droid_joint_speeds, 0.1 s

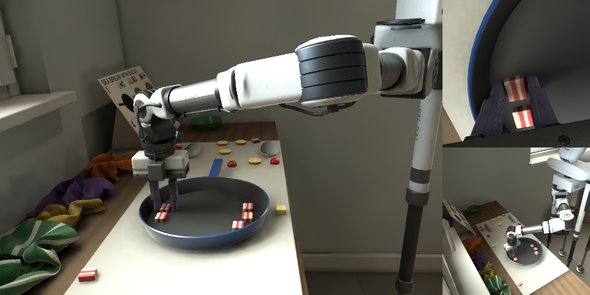R joints -60 98 101 96 83 78 54, 759 119 30, 0 0 -100, -100 -1 0, 27. Torso joints 580. Base. Camera 538 806 391, 12 -94 -31, -99 -11 -6

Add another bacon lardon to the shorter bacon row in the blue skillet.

[-0.03, 0.12, -0.12, 0.02, -0.13, 0.10, 0.02, 0.76, 0.001, 0.000, 0.000, 0.00]
